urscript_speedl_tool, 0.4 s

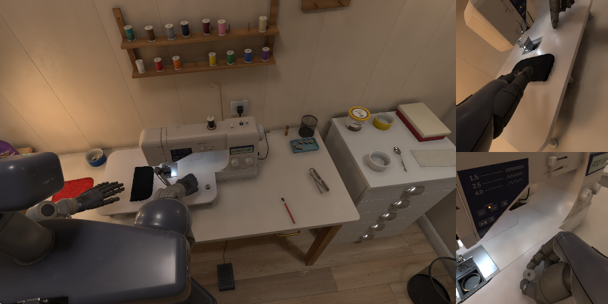R -226 915 596, -35 82 45, 80 2 59, 7, tips 16 31 124, 16 62 125, 7 44 65, -10 42 58, -22 41 53. L -527 907 476, 5 99 15, -61 15 -78, 29, tips 56 -104 74, 27 -144 97, 4 -153 101, -18 -145 98, -40 -123 85. Base. Camera 1749, -3 77 64, 100 4 0

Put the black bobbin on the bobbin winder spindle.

speedl(in_tool([0.014, 0.001, -0.023, 0.00, 0.00, 0.00]), a=5) # right
rq_move(255) # right
set_thumb([-0.002, -0.005, 0.001]) # right
set_index([-0.002, 0.005, 0.001]) # right
set_middle([0.000, 0.000, 0.003]) # right
set_ring([0.000, 0.000, 0.000]) # right
set_little([0.000, 0.000, 0.000]) # right
speedl(in_tool([0.000, 0.000, 0.000, 0.00, 0.00, 0.00]), a=5) # left
rq_move(177) # left
set_thumb([0.000, 0.000, 0.000]) # left
set_index([0.000, 0.000, 0.000]) # left
set_middle([0.000, 0.000, 0.000]) # left
set_ring([0.000, 0.000, 0.000]) # left
set_little([0.000, 0.000, 0.000]) # left
set_base([0.000, 0.000, 0.000])
